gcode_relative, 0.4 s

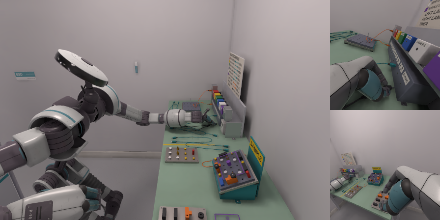R 397 -534 407, -6 70 -71, 97 21 13, 13, tips 22 34 153, 23 81 155, 8 54 93. L 816 657 16, 75 21 -63, 30 -95 4, 0, tips 23 -44 153, 24 -71 155, 9 -54 84. Base. Camera 653 -847 786, -15 91 -40, 99 14 -4

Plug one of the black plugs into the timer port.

T1 G91 G1 X0.0 Y0.0 Z0.0 A0.0 B0.0 C0.0 S13.1
T2 G91 G1 X-3.3 Y-1.9 Z41.0 A0.1 B-0.7 C-0.5 S0.0
T2 M100 (thumb) -1.1 7.5 2.7
T2 M100 (index) -1.3 -8.0 2.9
T2 M100 (middle) 0.1 -1.2 -4.8
